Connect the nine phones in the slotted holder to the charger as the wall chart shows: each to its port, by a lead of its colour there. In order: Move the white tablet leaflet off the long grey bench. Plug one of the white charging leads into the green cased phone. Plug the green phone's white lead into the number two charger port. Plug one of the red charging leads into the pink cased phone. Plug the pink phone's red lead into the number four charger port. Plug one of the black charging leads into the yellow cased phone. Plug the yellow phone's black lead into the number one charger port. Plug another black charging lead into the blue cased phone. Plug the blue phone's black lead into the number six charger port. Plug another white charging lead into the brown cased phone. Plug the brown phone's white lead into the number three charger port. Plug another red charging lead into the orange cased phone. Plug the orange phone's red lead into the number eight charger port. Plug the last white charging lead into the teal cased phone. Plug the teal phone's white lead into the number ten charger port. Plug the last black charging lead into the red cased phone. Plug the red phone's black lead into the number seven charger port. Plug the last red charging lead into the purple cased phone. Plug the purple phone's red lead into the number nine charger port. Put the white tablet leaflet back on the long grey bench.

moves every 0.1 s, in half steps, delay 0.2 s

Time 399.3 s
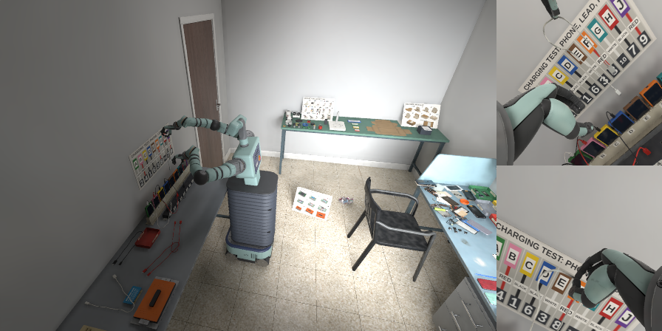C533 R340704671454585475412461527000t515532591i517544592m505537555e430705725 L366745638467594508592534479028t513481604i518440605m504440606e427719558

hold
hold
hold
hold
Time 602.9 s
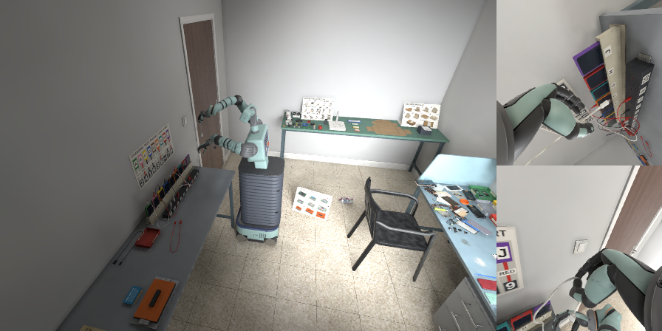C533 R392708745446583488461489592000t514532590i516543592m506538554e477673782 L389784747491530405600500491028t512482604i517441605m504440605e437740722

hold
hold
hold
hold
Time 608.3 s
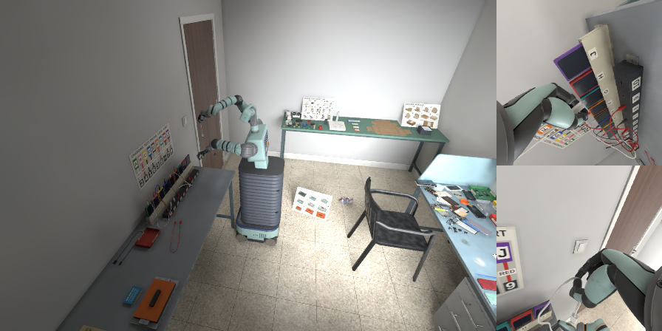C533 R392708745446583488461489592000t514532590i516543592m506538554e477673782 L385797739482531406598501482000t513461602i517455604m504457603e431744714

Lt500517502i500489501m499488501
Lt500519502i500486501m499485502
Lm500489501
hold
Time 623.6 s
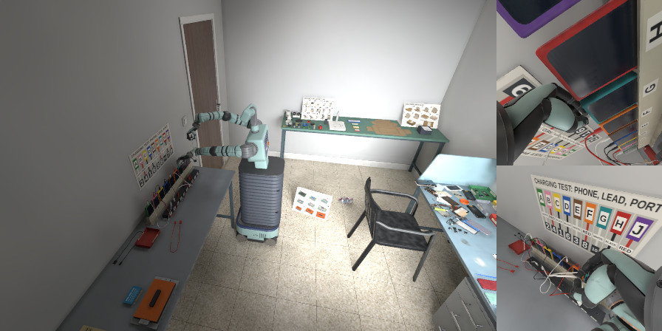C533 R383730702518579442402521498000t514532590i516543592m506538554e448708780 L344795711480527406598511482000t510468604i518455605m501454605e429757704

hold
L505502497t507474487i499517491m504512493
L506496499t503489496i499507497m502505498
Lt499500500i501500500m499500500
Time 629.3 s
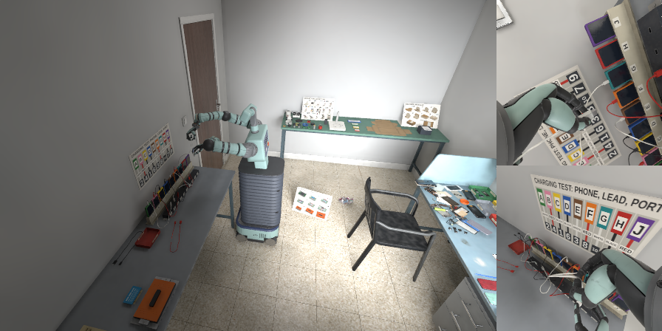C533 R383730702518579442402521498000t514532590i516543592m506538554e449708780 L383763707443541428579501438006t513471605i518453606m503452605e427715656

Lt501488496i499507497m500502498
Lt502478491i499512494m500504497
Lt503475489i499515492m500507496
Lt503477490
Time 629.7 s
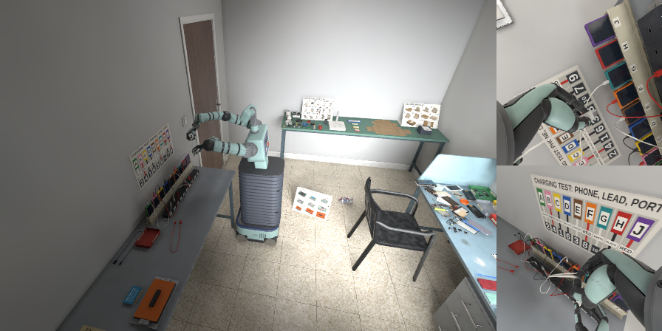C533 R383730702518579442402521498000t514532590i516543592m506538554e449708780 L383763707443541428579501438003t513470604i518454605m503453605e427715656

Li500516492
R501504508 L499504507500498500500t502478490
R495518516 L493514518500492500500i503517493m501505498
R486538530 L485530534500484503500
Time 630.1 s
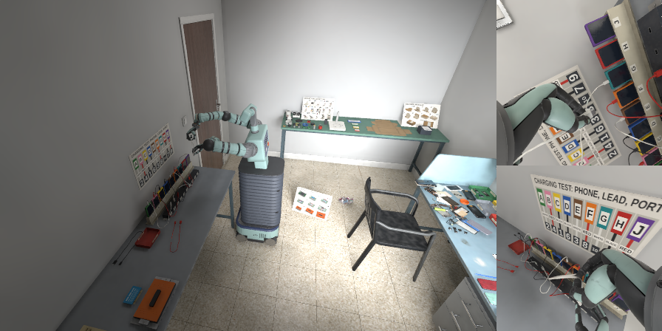C533 R382731702518579442402521498000t514532590i516543592m506538554e448709781 L383764707444541428579501439002t513469604i514454605m503455604e426715657

R479556542 L476546550500476503500
R472570554e486536537 L470558560500470503500
R470578558 L468566566501468506500t501478490i503518491
R472582557 L469570565502466507500
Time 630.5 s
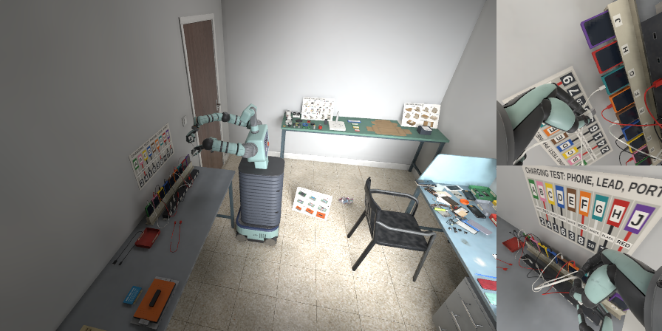C533 R377743711518579442402521498000t514532590i516543592m506538554e446715788 L377774716457540419589502454002t513469604i514454605m503455604e422722675

R475584551 L471572559503466505500
R480582541 L478574547502474504500
R487578526 L489574530500488503500t500478490i501517492
R496578512 L496574515
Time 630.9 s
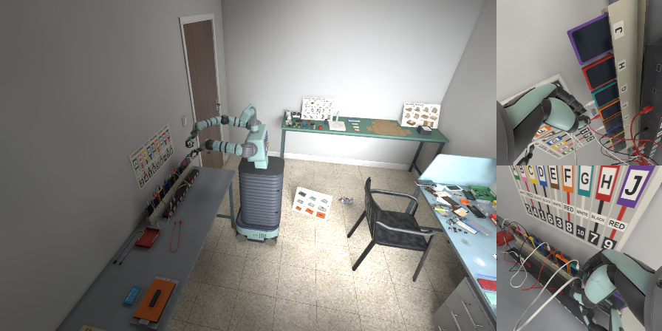C533 R371762722518579442402521498000t514533590i516543592m506538554e443726796 L371790729478539411597505478002t513469604i516454605m503454605e424740699

R502578504 L500576503502502501500
R503576500 L501576498
R503576500e497542490 L501576498
R503566500 L503566500
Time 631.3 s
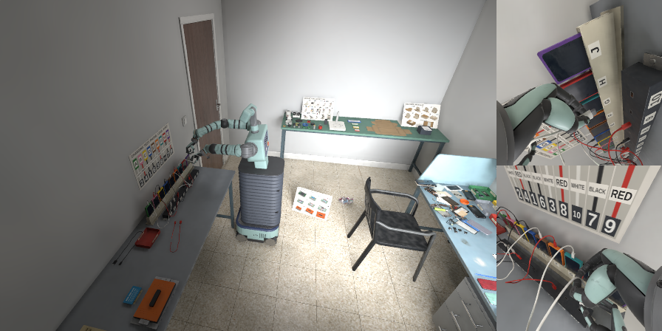C533 R370780724518579442402521498000t514533590i516543592m506538554e443737797 L370808731479539411598506480002t512469604i516454605m503454605e429754706

R504548501 L503548500
R506528499 L504530498
R504508498
R503500500 L504498498
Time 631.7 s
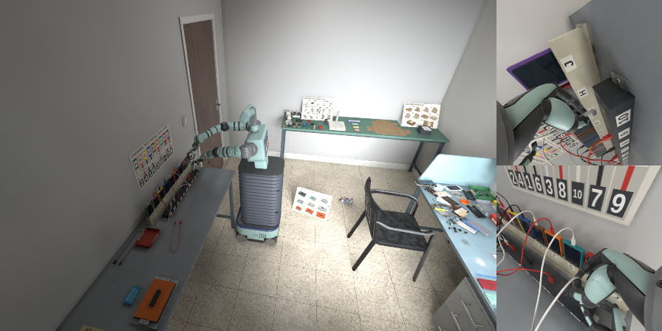C533 R370792724518579442402521498000t514533590i516543592m506538554e443742796 L370820732478539411598506479002t512469604i516454605m503454605e434764710

hold
hold
hold
hold
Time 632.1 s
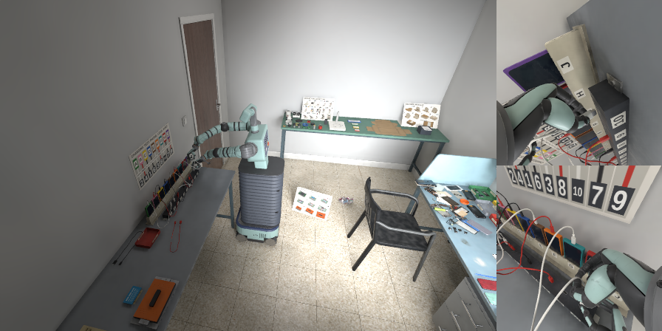C533 R370793724518579442402521498000t514533590i516543592m506538554e443743796 L370820732478540411597506479002t512469604i516454605m503454605e434764710

L502496497
L502496494
hold
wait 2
L506498499499500494500t502472486i500521489m501509495
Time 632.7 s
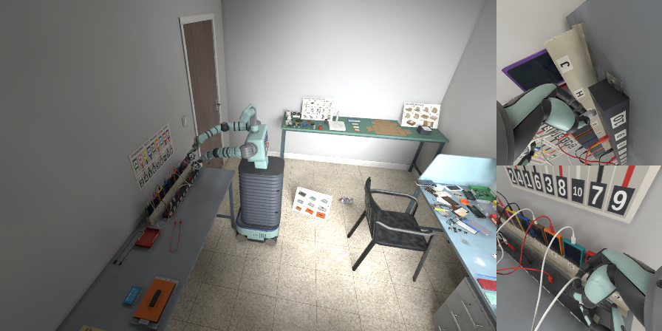C533 R370792724518579442402521498000t514533590i516543592m506538554e443743796 L370820731478540411597506479002t512469604i516454605m503454605e433764709

L508500499497502490500t502471485i500522489m501510495
L507502498498502493500
L504504498t503471484i498520489m500511494
L504504498502500504500
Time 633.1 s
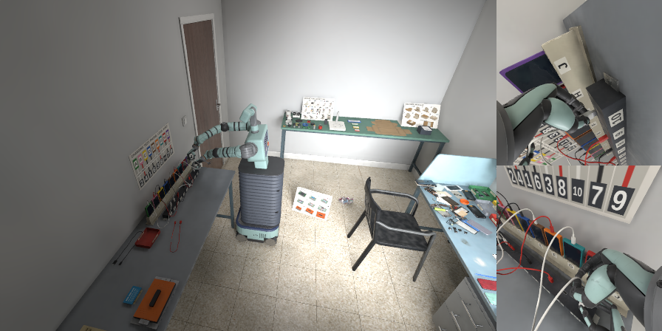C533 R370792724518579442402521498000t514533590i516543592m506538554e443743796 L370821731479539411597501478002t511469604i518455605m504453605e433764709

L505506497502500507500
L505504497
Lt505470484i498519490m503510495
hold
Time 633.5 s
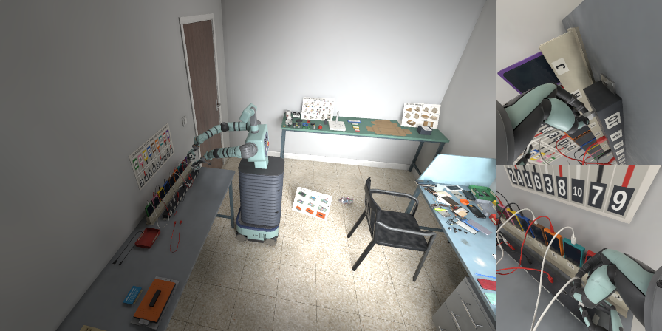C533 R370792724518579442402521498000t514533590i516543592m506538554e443743796 L370822731478539411597504478002t510469604i518455605m501454605e434765710

hold
L505504497m500512494
L505508497
L504510495
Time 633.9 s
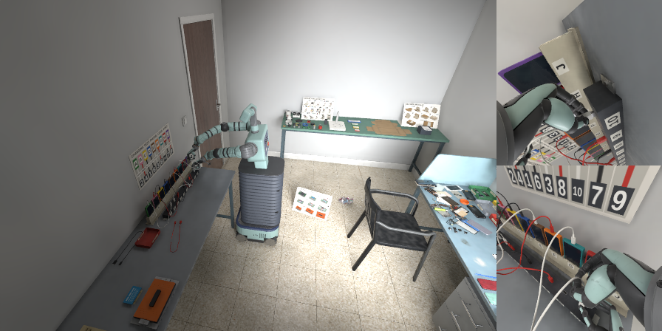C533 R370792724518579442402521498000t514533590i516543592m506538554e443743796 L370822731478539411597504478002t510469604i517455605m505453605e434765710

L505510494
L505512494t507471484i499520489
L505514494
hold
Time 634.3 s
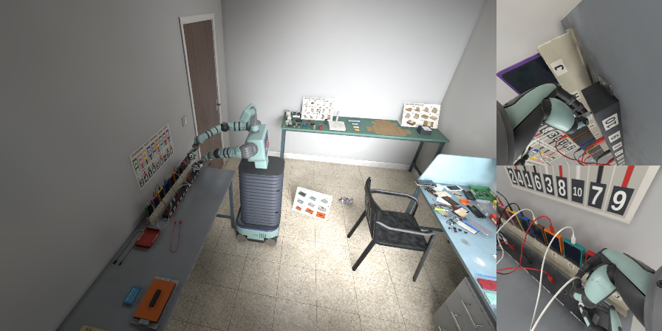C533 R370792724518579442402521498000t514533590i516543592m506538554e443743796 L370824731478539411597505478002t510468603i517455605m504453605e435767711

Lt508471485m500512493
hold
hold
L504502498t504484494i499510496m500506497
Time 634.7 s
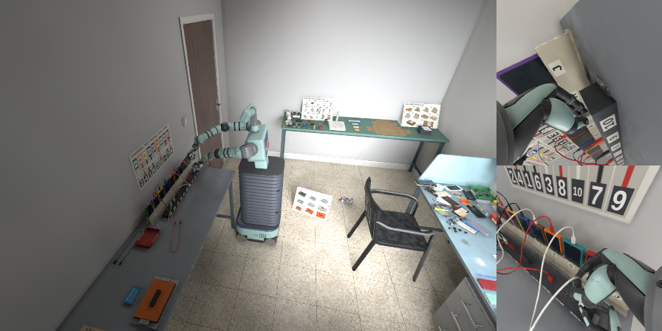C533 R370792724518579442402521498000t514533590i516543592m506538554e443743796 L370824731478539411597505478002t510468603i518455605m504453605e436767711

L504498498t499500500i500501500m501500500
L504496498t500501500i500499500m500499500
L504496501t500501500i500499500m500499500
L507488513t500501499i500498499m500498500
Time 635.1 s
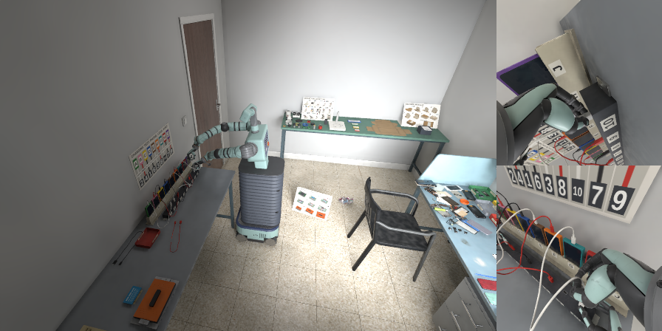C533 R370793724518579442402521498000t514533590i516543592m506538554e443743796 L370824731478539411597504478005t509471604i517454606m504452605e435767711

L516480525501500498500t501501499i500497499m500497500
L531474522507500498500t502508500i500490500m500492500
L553472511514500496500t502509501i500488501m500490500
L578470495523500493500t502508501
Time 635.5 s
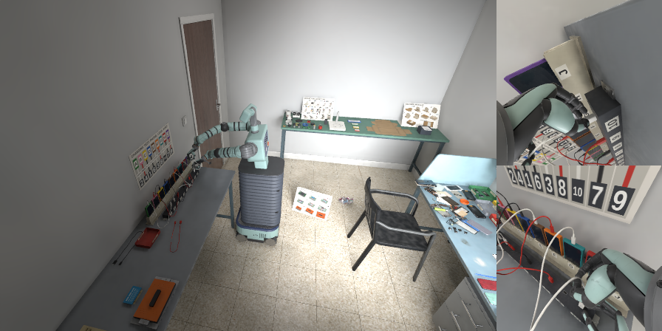C533 R370792724518579442402521498000t514533590i516543592m506538554e443743796 L374821736478542412597504478012t510473603i517449605m504448605e435764711

L599464479532498489500
L607456462538498487500e456438411
R505498497502502501500 L599448449540498488500
R507498498503502505500 L564438423534496489500t501500500
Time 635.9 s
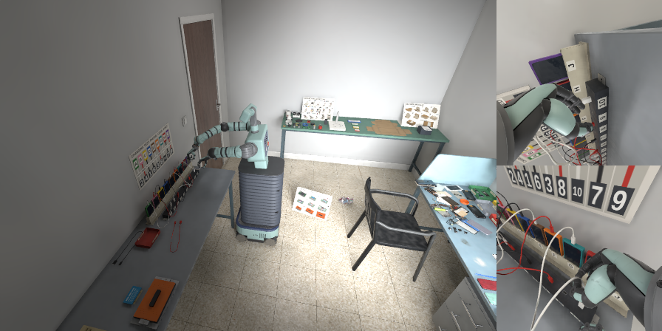C533 R370792724518579442402521498000t514533590i516543592m506538554e443743796 L393815732481563425597502477028t512481604i517440606m504440605e424753693

R508500496504502508500 L524428402530496488500
R506500492504504508500 L500424390529496490500e507458340
R506502492505504507500 L492422389527496491500e529466334
R509504492507504508500 L491418393526496493500e550474338
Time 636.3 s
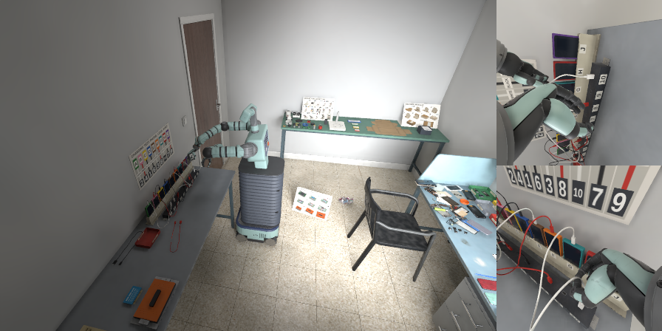C533 R370793723513581443401516501000t514533590i516543592m506538554e442741797 L401801714486581444597501477028t513481604i517440606m504440605e421739663

R513504490507506511500 L490408403528498497500
R518510487514512524500 L492394430532500505500
R523516480523518536500 L494380459536502513500
R526520474526522541500 L496374479536502519500
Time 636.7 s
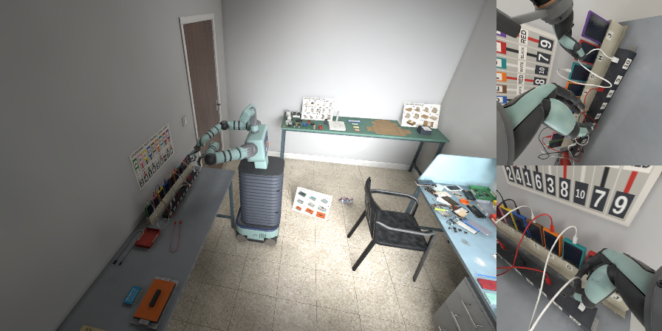C533 R372796720500586450400505508000t514533590i516543592m506538554e442735795 L398781694488593464597504478028t513481604i517440606m504440605e434731631

R525520471525522543500t501504499 L496372489535502520500
R522520472524522544500t501496506i499503505m500500501 L495376493533502519500
R518520474522520540500t500478514i497523513m500499504e505552443 L495386496533504516500
R517514478518516532500t499466513i496535512m500499507e506560454 L497408498527504514500
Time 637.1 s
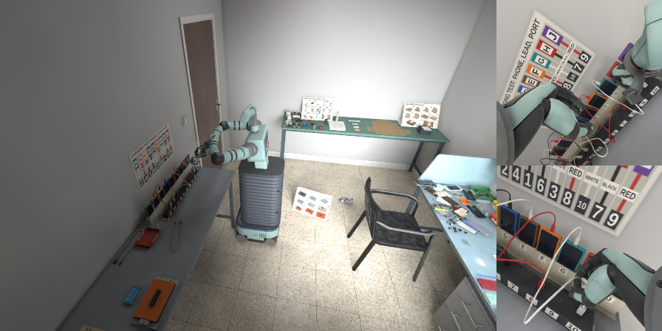C533 R375800715466589469407471521000t514532591i516544593m506538554e442738785 L396754691474596491595524480028t513481604i517440606m504440605e449721618

R514508486514512524500t500471507i498533506m500500505e508556471 L498434499520502511500
R507502495507508513500t499483502m500500504e507540485 L502462501511500506500
R500494503503504505500t499492500e502520497 L502482501
R498490506 L502494504502500501500
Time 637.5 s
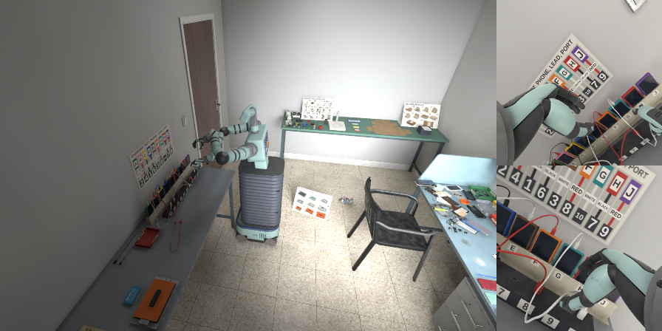C533 R377803711448584482415453525047t514499605i512581605m506537561e444748778 L395739691467594506592534483028t513481604i517440606m504440605e455718614

R498488506
R499486504
R502486504 L503496500
R502484504
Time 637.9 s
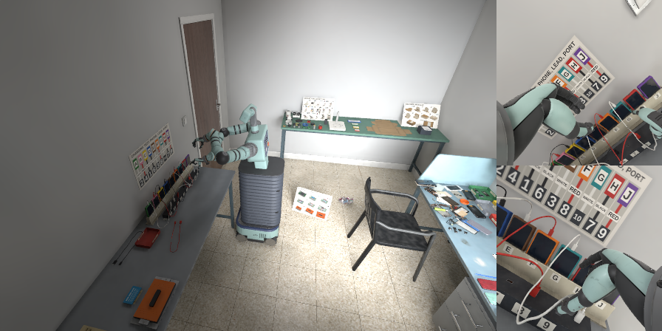C533 R376801712448583483416452525051t513496605i512583605m506537562e443748779 L395739691466594507592534483028t513481604i517440606m504440605e455718614

R503480505
R514468508
R524454511
R526446513e497468523
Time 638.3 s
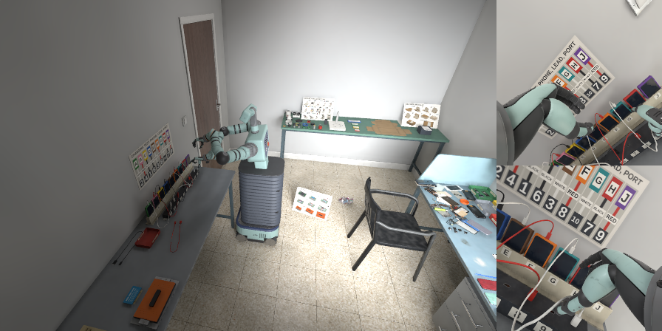C533 R377796713448583483416452525051t512496604i512583605m506537562e443746782 L395739691466594507592534483028t513481604i517440606m504440605e455718614

R524442514e498462522
R521434519e499458527
R517428524e499458530
R510438523e500466526
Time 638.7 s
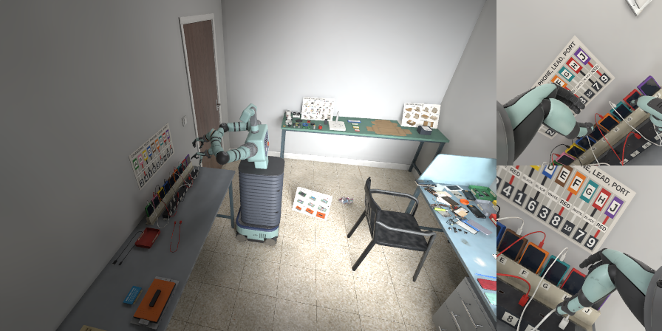C533 R382784716447583483416452525051t512496604i512583605m506537562e442737788 L395738691466594507592534483028t513481604i517440606m504440605e456718614

R505454519e502472520
R504472511
hold
hold
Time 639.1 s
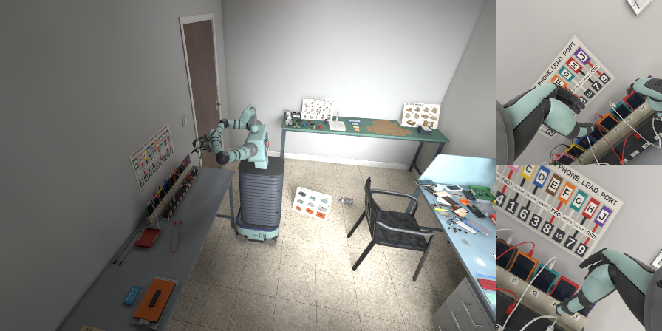C533 R383774720448583483416452525051t512496604i512583605m506537562e442732792 L395738691466594507592534483028t513481604i517440606m504440605e455718614

hold
hold
hold
L503496505
L504498508
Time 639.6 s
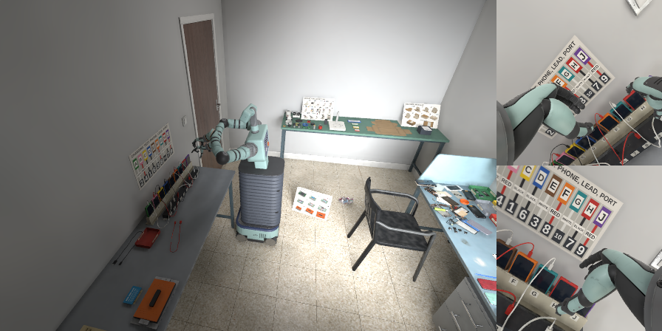C533 R383774720448583483416452525051t512496604i512583605m506537562e443731792 L395739691466594507592534483028t513481604i517440606m504440605e456718614

L503498505
hold
hold
R509490520t500502500i500498499 L502498501
R516482544504500498500t500505497i500492492
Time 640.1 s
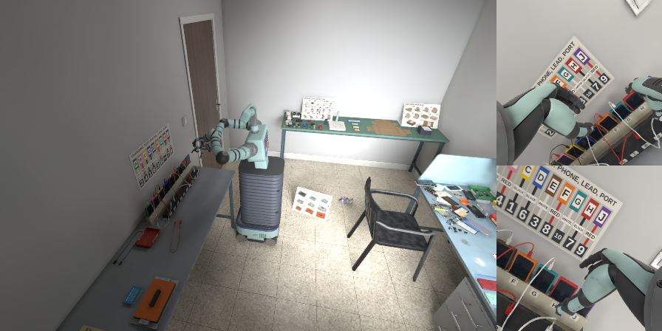C533 R383774720448583483416452525051t512496604i512583605m506537562e443731792 L395739692466594507592534483028t513481604i517440606m504440605e455718614

R522476569505500497500t500510491i500488486 L501500506
R529468589507502495500t500511487i500490488e517466578 L499504504
R533464603509502492500t500510489i501491494e529454589 L498504503
R537462608509502492500t501510494i502490499e539454595 L499504502
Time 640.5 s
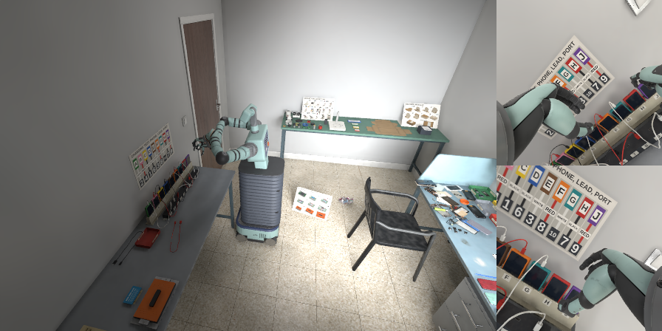C533 R387770731449585485415453524036t513505599i512571595m506537562e445726806 L395739692466594507592534483028t513481604i517440606m504440605e454718615

R538460610509502492500t501509498i501489500 L499504502
R538460610510502490500t501511499 L499504502
R537460611510502490500t501509499i501494499 L498506503
R537462611509502492500 L498506503
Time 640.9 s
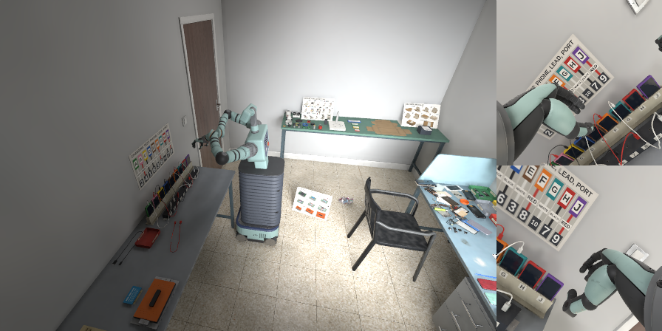C533 R395763755454588491413456521019t514516591i514559592m506537562e456717827 L394741692466594507592534483028t513481604i517440606m504440605e454719615

R537460611509502492500t500502500i500499500 L498504503
R537460611510502490500t499496499i500496499m500500499e594472575 L499504502
R537460608510502490500t500497500i500499500m500500501 L499506502
R537462608509502492500t501500500m500500501 L499504502
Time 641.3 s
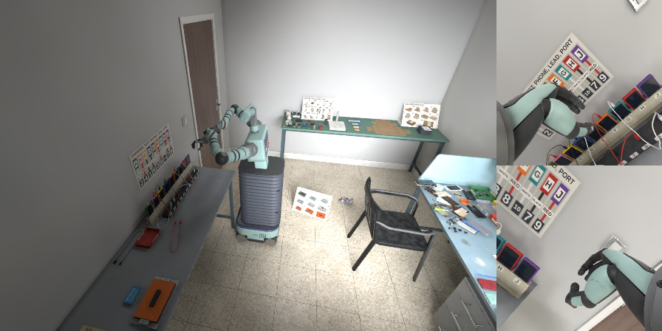C533 R402756776458591497411460520009t514524590i515555591m506537562e469714842 L393743692466594507592534483028t513481604i517440606m504440605e453720615

R535462604509502492500t500502500i500499500m499500500 L499504502
R531466593508500493500t500501500i500501500 L499504502
R524474570507500495500t500501500i500499500 L499502502
R517480546505502497500t500503499i500497499m500500499 L500500500
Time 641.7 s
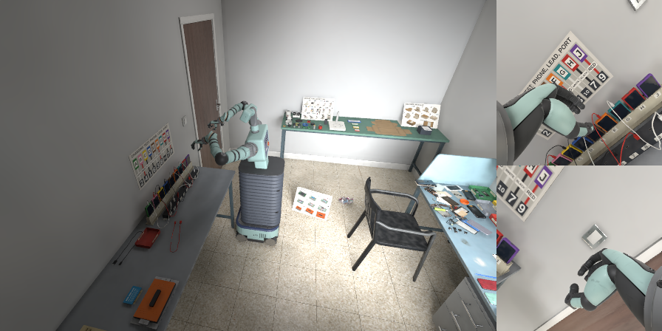C533 R411747802464593504408464518009t514523590i515553591m505537562e497711856 L392745693466594507592534483028t513481604i517440606m504440605e453721615

R508488522t500501500i500499500m500500501 L500500497
Rt500501500i500501500
hold
R503498500
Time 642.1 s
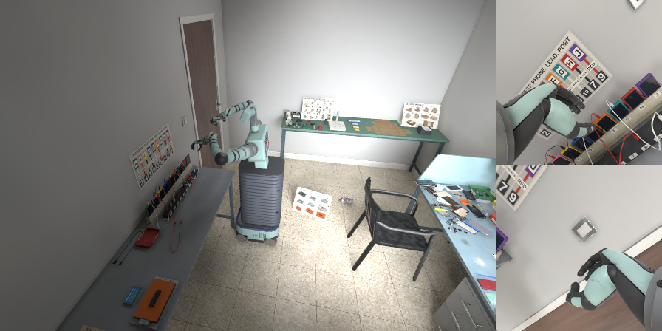C533 R414744811466594507408466517007t514524590i515552591m505536561e502711858 L391745693466594507592534483028t513481604i517440606m504440605e452721615

hold
hold
hold
L502496497
hold
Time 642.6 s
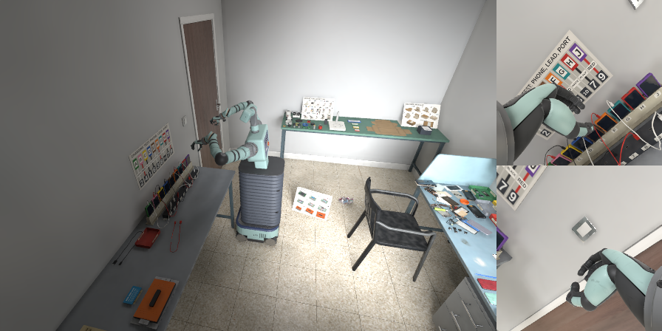C533 R414744811466594507408466517008t514525590i515554591m505536563e502711858 L391745693466594507592534483028t513481604i517440606m504440605e452721615

hold
hold
B500501500
B500504500
B500508500
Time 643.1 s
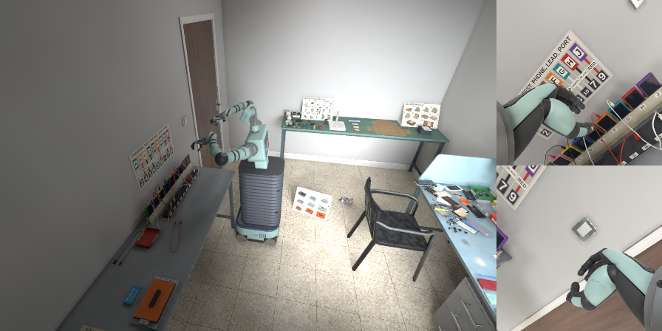C533 R414744811466594507408466517008t514525590i515554591m505536563e502711858 L391745692466594507592534483028t513481604i517440606m504440605e453721615

B501512500
B501516500
B501520500
B502525499
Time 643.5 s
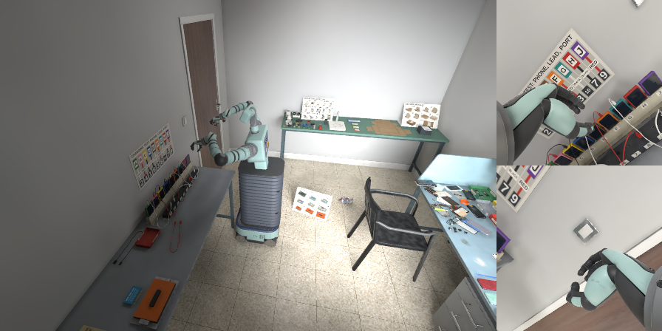C533 R412744806466594507408466517008t514525590i515554591m505536563e501711853 L390745688466594507592534483028t513481604i517440606m504440605e452721610

L502498497 B502529499
B501532500
B502535500
B503540499
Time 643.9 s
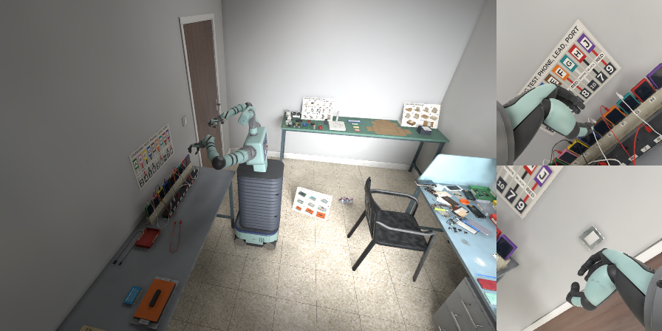C533 R409745794466594507408466518008t514525590i515554591m505536563e498711841 L387745676466594507592534483028t513481604i517440606m504440605e448721598

B502543499
B502546500
B503550500
B503553499
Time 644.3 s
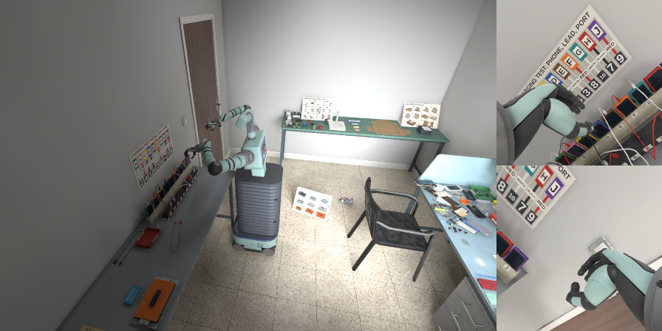C533 R405745776466594507408466518008t514525590i515554591m505536563e494711823 L382745658466594507592534483028t513481604i517440606m504440605e444721580

B503556499
B503558499
B503560499
B504563499
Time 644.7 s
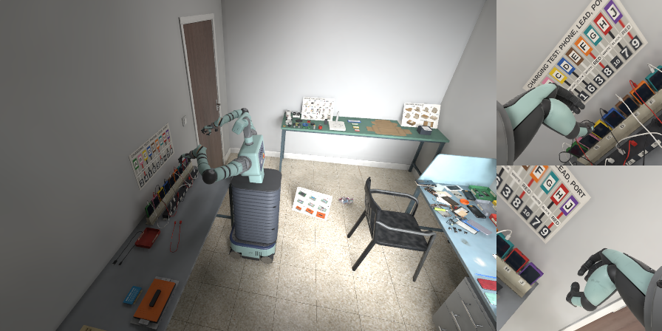C533 R399744753466594507408466518008t514525590i515554591m505536563e488711799 L376745634466594507592534482028t513481604i517440606m504440605e437721556

B504566499
B503567500
B504568500
B504570499
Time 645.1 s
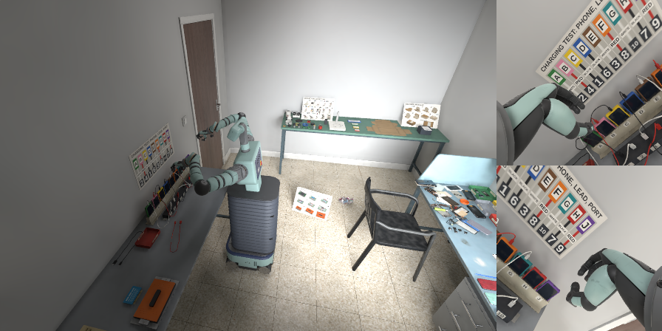C533 R393744729466594507408466518008t514525590i515554591m505536563e483711778 L370745610466594507592534482028t513481604i517440606m504440605e431721535

B504572499
B504573499
B504573499
B504574499
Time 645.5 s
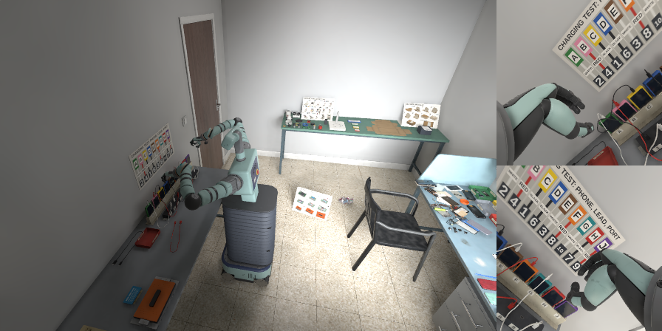C533 R384744694466594507408466518008t514525590i515554591m505536563e474711740 L361745576466594507592534482028t513481604i517440606m504440605e421721498

B504574499
B504574499
B504574499
B504573499
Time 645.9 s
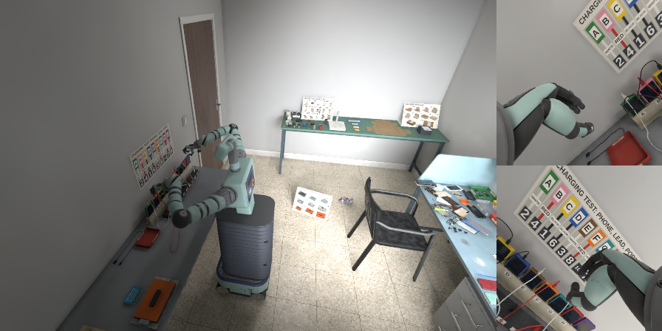C533 R376744662466594507408466519008t514525590i515554591m505536563e466711708 L352745544466594508592534482028t513481604i517440606m504440605e413721466

B504572499
B504572499
B504571499
B504570499
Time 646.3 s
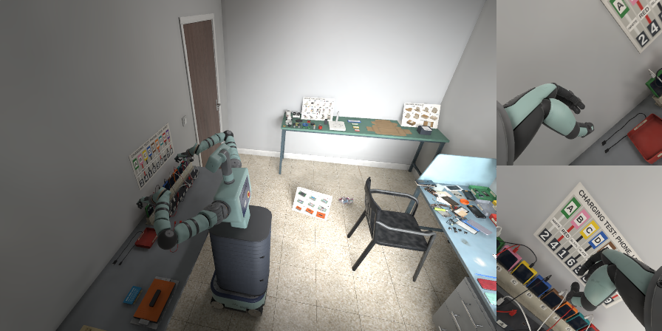C533 R368744631467594507408466519008t514525590i515554591m505536563e458711677 L344745513467594508592534481028t513481604i517440606m504440605e404721435

B504567499
B504566499
B504564500
B503561500
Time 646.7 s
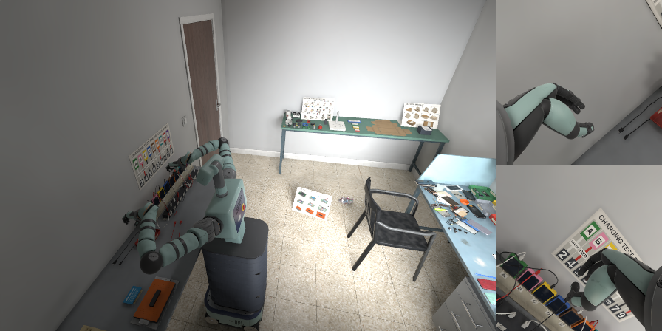C533 R361744605467594508408466519008t514525590i515554591m505536563e452711654 L337745487467594508592534481028t513481604i517440606m504440605e398721412

B503559499
B503557499
B503554499
B503551499
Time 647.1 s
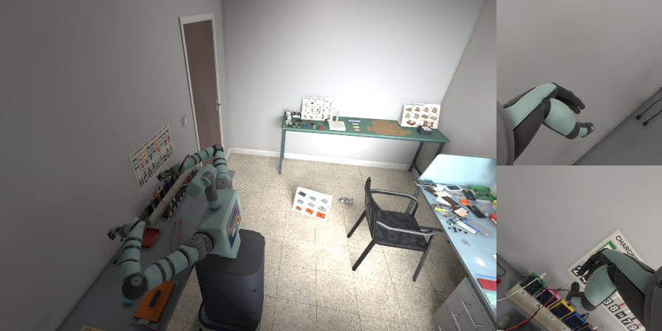C533 R354744576467594508408466519008t514525590i515554591m505536563e444711622 L329745458467594508592534481028t513481604i517440606m504440605e389721380

B503548499
B502545500
B502541500
B502537499
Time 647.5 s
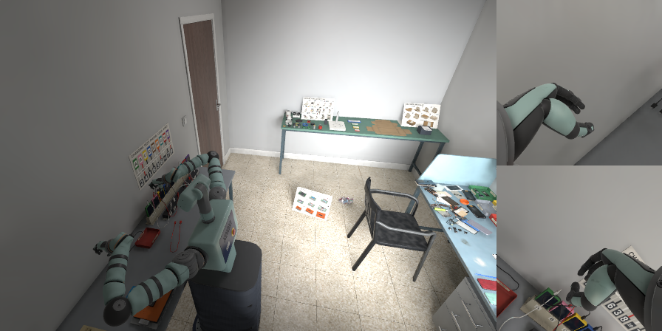C533 R348744556467594508408466519008t514525590i515554591m505536563e438711601 L323745438467594508592534481028t513481604i517440606m504440605e383721359

B502534499
B502531500
B502526500
B501522500
